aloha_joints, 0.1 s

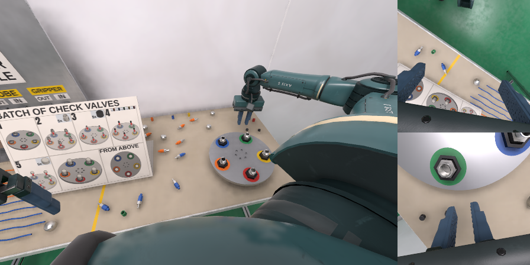R joints 60 80 -69 91 -94 82 -135, 410 -498 92, 0 1 -100, 57 82 1, 22. L joints 104 51 -83 132 -71 97 -97, 312 164 266, 0 0 -100, 0 100 0, 110. Torso joints 451. Base. Head -34 45. Camera 97 -46 531, 59 -40 -70, -56 -83 0
[1.812, 0.885, -1.443, 2.296, -1.246, 1.700, -1.699, 1.00, 1.052, 1.400, -1.210, 1.582, -1.649, 1.423, -2.361, 0.20, 0.451, 0.000, 0.000, 0.000, -0.599, 0.780]

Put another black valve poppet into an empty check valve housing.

[1.810, 0.885, -1.444, 2.297, -1.249, 1.698, -1.698, 1.00, 1.043, 1.388, -1.252, 1.469, -1.640, 1.358, -2.413, 0.20, 0.452, 0.000, 0.000, 0.000, -0.598, 0.780]
